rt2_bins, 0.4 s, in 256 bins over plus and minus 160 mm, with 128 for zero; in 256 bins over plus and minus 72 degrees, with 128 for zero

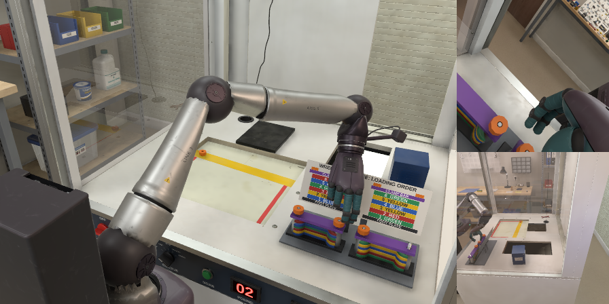R 457 -328 119, 0 0 -100, -98 -22 0, 34, tips 15 22 124, 23 71 125, 6 71 126, -10 40 65, -22 39 58. Base. Camera -337 -417 693, 78 40 -49, 46 -89 1

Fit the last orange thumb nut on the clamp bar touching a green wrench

0 128 172 129 128 128 157 166 128 128 128 128 128 128 128 128 128 128 128 129 128 128 130 128 128 128
